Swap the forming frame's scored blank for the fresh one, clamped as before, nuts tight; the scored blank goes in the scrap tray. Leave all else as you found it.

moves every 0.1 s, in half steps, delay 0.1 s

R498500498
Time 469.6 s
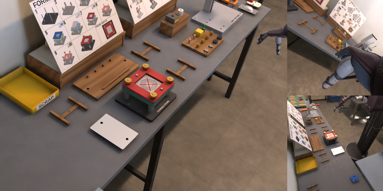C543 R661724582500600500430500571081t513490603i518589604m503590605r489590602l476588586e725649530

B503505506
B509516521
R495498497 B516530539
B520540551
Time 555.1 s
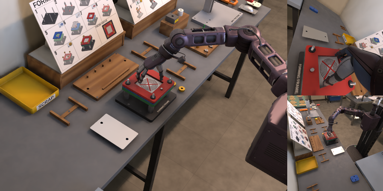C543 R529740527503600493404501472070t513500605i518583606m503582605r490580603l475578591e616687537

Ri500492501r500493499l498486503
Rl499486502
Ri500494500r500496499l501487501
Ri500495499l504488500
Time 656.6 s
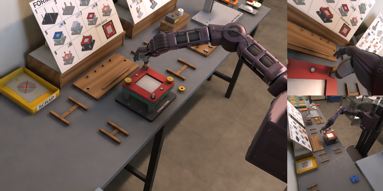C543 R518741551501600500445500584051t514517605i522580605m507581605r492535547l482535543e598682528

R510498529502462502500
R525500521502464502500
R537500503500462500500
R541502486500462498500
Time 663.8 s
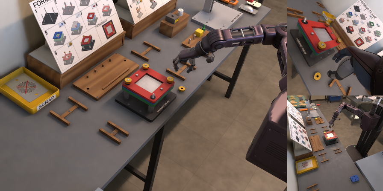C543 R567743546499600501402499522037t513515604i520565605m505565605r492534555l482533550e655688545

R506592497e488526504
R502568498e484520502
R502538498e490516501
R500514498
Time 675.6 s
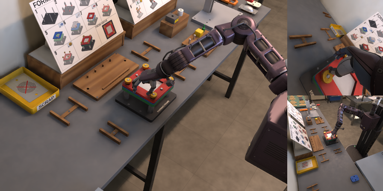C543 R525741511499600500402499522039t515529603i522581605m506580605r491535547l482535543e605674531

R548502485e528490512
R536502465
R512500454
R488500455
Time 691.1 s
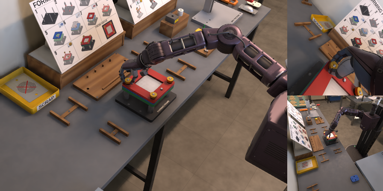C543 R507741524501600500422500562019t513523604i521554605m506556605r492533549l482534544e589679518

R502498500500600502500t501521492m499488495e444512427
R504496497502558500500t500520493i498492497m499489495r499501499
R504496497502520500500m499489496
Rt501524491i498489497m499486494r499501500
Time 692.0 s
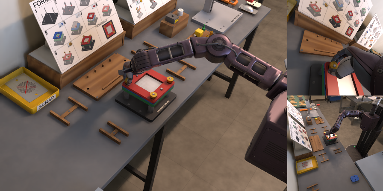C543 R506741524500600501468499595020t513523604i520555605m505556605r492536547l482535543e581680508

Rt500495500i500505500m500505500
Rt499492500i500509500m500508500r500500502l500500502
Rt499492500i500507500m500506500r500499503l500499503
Rt499496500m500503500r500501504l500498505
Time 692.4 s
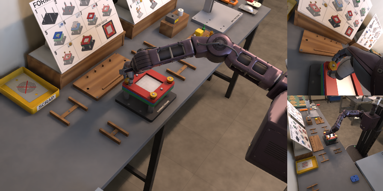C543 R507740524500600501467499594037t513515604i520564605m505564605r492534549l482535544e581680509

R500500498500496500500r500499505
R500500498500464500500l500500502
R502500498498422498500l500500501e550498568
R504498499498394498500r500500502l500500501
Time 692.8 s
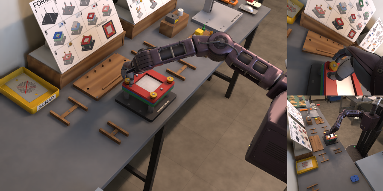C543 R507741524501600501445500583039t513513604i520565605m505565605r492533554l482533548e585680514

R502498500498386500500
R500498498500388502500l501500501
R499498496500396502500
R500498498500400500500
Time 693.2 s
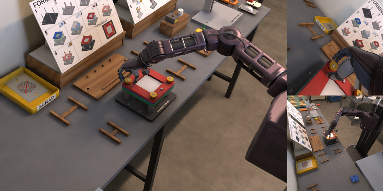C543 R507741524501600501405501531039t513513604i520565605m505565605r492534555l482533549e594683525

R500498500498404500500l500500501
R500498500498410500500
R502500498500440502500
R501500494500474502500
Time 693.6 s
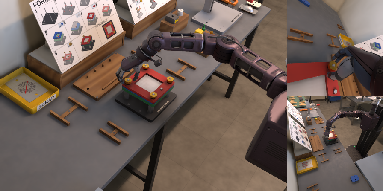C543 R507741524501600500406501466039t513513604i520565605m505565605r492534555l482533550e593694526

hold
R502498498
hold
Rt500511500i500489500m500489500
Rt501509499i499496500m500496499l500500499
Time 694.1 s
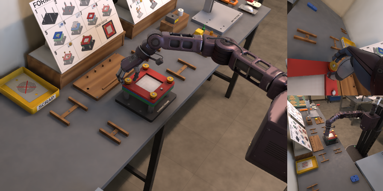C543 R507741524500600500407500464038t513514604i520565605m505564605r492534555l482533550e593695526

Rt500503500i499497500m500496500l500499500
Rt500503500i500496500m500496500l501500500
Rt501511498i500493499m500493499r500500499
Rt502524492i499487497m499488495r500500498l500500498
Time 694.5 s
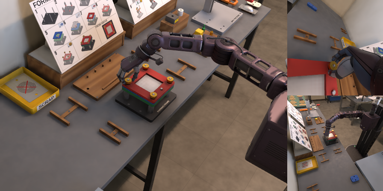C543 R507741524500600500407500464024t513521604i520557605m506557606r492534555l482533550e593695526

Rt503529488i498486495m499486493r500500497l500500498
Rl500500498
R500498498500520500500t503529488i498485495m500485494r500500498l501500498
R500498498500556500500r500500498
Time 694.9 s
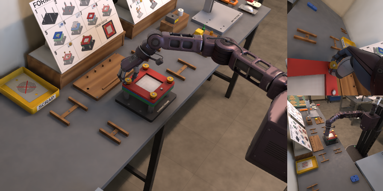C543 R507741524500600500405501468019t512524604i521555605m505556605r492533552l482533547e594694526

R500498498502584500500r500500498l500500498
R499498496500594502500t504530486m499484493r500500498l500500498
R500498498500596502500t505529487r500500498e489446481
R500498498500602502500t506526489i497488496m499486494r500500498l500501498
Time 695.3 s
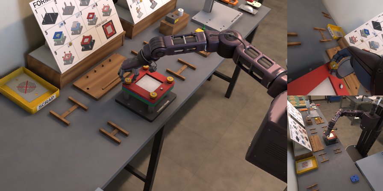C543 R507741524500600501402500520019t510524604i522554605m506556605r492533550l482533545e596688527

R500498498500610500500t507524491i496489497m499487495r500501498
R500498498500616502500t507522492i497490497m499488495e442488433
R500498500500614502500t507520493i497491497m499489496l500501499
R502498498500584502500t508518494m499490496r499501499
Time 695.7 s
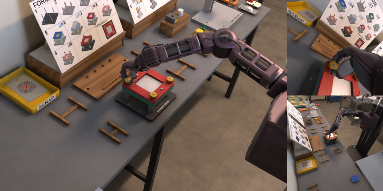C543 R507741524500600501442500582019t509523604i521555605m506556605r492534548l482534544e588681518

R499498494500542500500t510517495i498492498m499492497
Rt512516495m500494498
R499498496t512517495m500494498r500501499
Rt513517495
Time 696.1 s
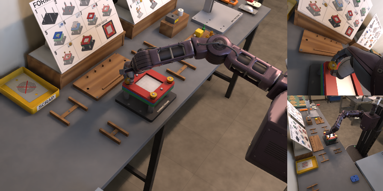C543 R507741525500600501467499594019t508523604i521556605m505554605r492535547l482535543e582683510

Rt509511497i498494498m500496498r500501500
Rt502503500i500498500m500499500r500499500
Rt500499500i500501500m500502500
Rt500497500i500503500m500504500
Rt501494500i500507500m500507500r500500501l500500501
Rt504491500i499509500m500510500r500500503l500500502
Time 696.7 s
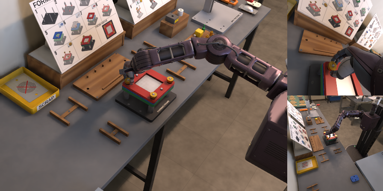C543 R507740524500600501467499594025t507520604i521558605m506557605r492534547l482535543e581683510

Rt504494500i499506499m500507500r500501504l500499502
Rt504497500i499502499m500503500r500499505l501498505
Rr500499503
Rr500500502l500500503
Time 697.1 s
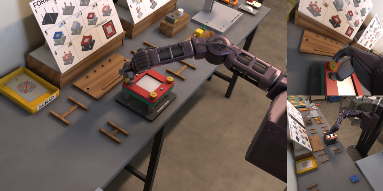C543 R507741524500600501467499594039t511513604i520565605m506565605r492534552l482533547e581683510

R502500498500488500500t501501501i500500501r500500502l500500502
R500500498500448500500
R500498500500408500500r500500502e553482565
R502498500500388500500
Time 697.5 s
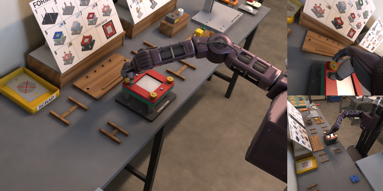C543 R506741524501600501447500585038t512514605i520565606m506565605r492534554l482533550e587682517

R504496499500386500500r500500501
R502498498498392500500
R500498498498400500500
R500498498500402500500
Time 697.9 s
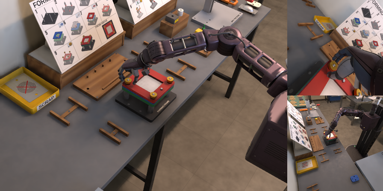C543 R507741524501600501403501525038t513514605i520565606m506565605r492534555l482533550e596686527

R500498498500402500500
R500498500498420500500
R500500498498454502500
hold
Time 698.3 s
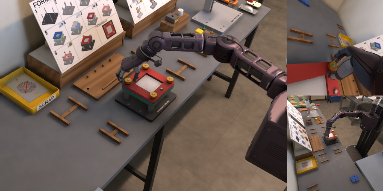C543 R507740524501600500406501466038t513514605i520565606m506565605r492534556l482533550e593695525

hold
hold
Rt500506500i500494500m500496501
Rm500490501
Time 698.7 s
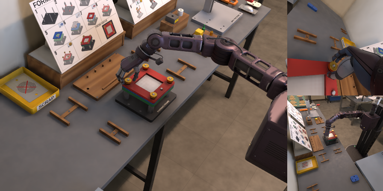C543 R507741524500600500407500464037t513515605i520564606m506565605r492534556l482533550e593695525

Rt500506499i500494499m500493500
Rt500505500i500494500m500494500
Rt500507498i500496499m500497498
Rt502520494i499491497m499491496r500500498l500500498
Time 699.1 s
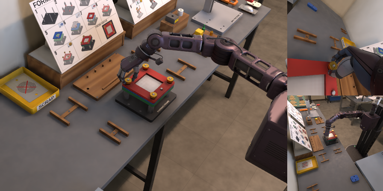C543 R507741524500600500407500464024t513520605i520557606m506557606r492534556l482533550e593695525

Rt504532487i498485495m499485493
Rt504534484i498484494m499484492r500500497l501500498
R499498496502504500500t504534484i498483494m499483493l501501498
R499498496502534500500r500500498
R499498496500570500500i497483494r500500498l500500498e518454516
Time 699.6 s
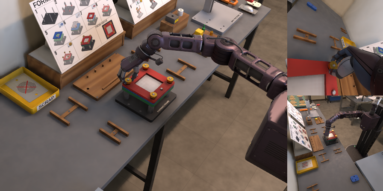C543 R507741524501600501404501471019t510523604i521555605m504555605r492534552l483534547e594694526

R502498498500590502500t507531486i497485495m501485493r500500498l500500498
R501498496500596502500t508523492i497489497m501490496r500500498
R499498496500600500500t510518495i497491498m501492497r500500498l500500498
R500498498500608500500t510512497i498495498m500494498r500500498
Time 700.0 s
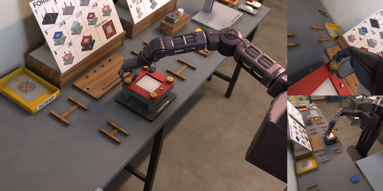C543 R507741524501600501406500534019t507524604i521554605m505557605r492534550l482533545e594683525

R500498502500614502500t511511498i498496499r500501498l500501498e447478441
R500498502500616502500t511510498i498497499m500493498l500501499
R499498496500608502500t511514496i498493498m500492497
R497498490500568500500t510523492i498488496m500493497r499501499l500501500
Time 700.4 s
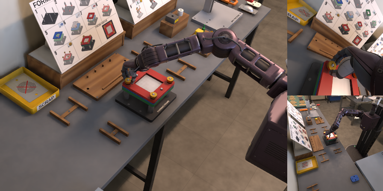C543 R507740525500600500456500590020t511522604i520555605m505553604r492535548l482534543e584681513

R497500492500528500500t508526491i498488496m499492497
Rt510530487i498485495m499489495r500501499
Rt511531486i498484494m499488495
R497500494500500500500t510528489i498485495m500490496
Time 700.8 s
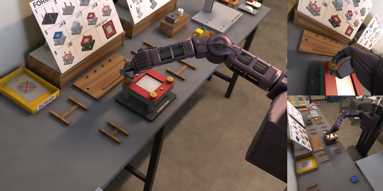C543 R507741525500600501467499594018t510524604i520555605m504552604r492536547l482535543e582682510

Rt505514496i498493498m500496498
Rt500499500i499500500m500501500
Rt500497500i499502500m500503500
Rt501496500i500504500m500505500
